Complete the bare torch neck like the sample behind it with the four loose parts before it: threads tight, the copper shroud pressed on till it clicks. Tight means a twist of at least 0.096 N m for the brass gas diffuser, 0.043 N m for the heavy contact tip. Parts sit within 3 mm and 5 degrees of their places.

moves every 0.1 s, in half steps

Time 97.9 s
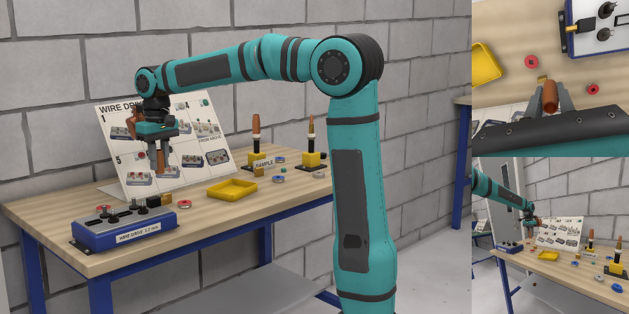C514 R449595608499600499428499431026

R621466590
R623466590
R623466588
R623466588
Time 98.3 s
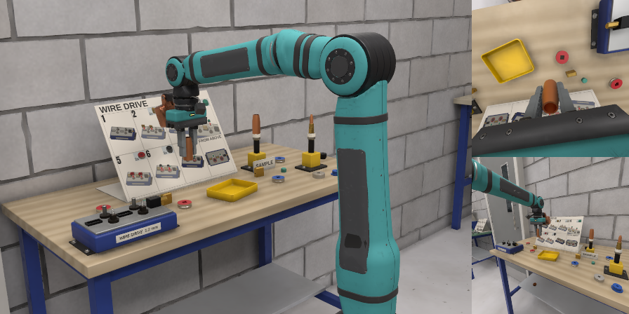C514 R467590623499600499428499431026

R621466588
R621466590
R621466590
R623466590
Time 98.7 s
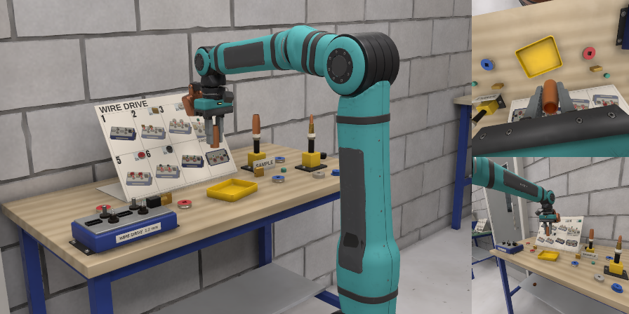C514 R486585637499600499428499431026

R623466588
R621466588
R621468588
R621468590
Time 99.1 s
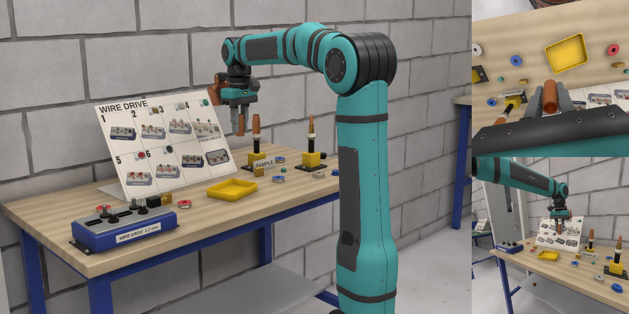C514 R504580650499600499428499431026

R621468590
R621466590
R621466588
R621468588
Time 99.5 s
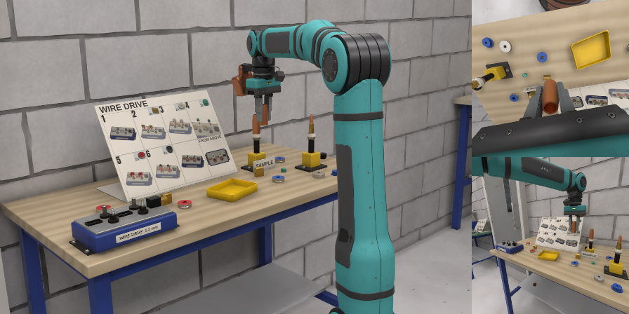C514 R523575665499600499428499431026

R621466588
R621468590
R621466590
R619468589
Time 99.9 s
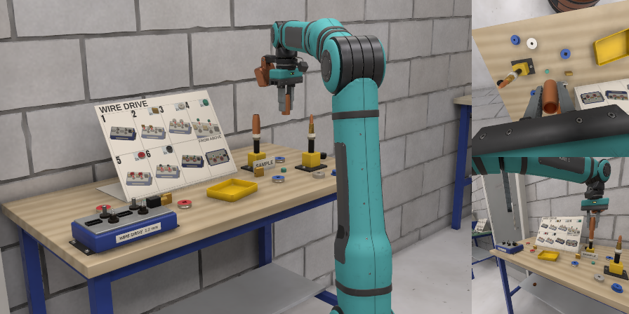C514 R542570679499600499428499431026

R614468585
R608472580
R591484567
R573498553
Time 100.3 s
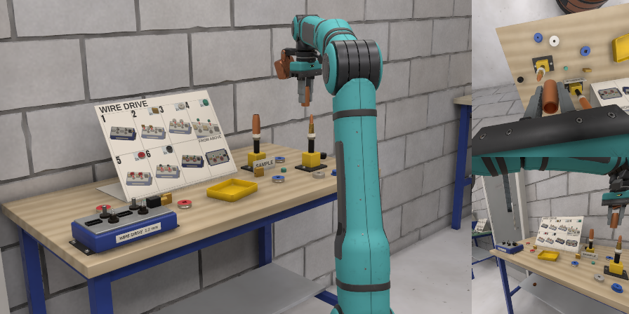C514 R558567691499600499428499431026

R548516533
R525526516
R509526507
R502520500
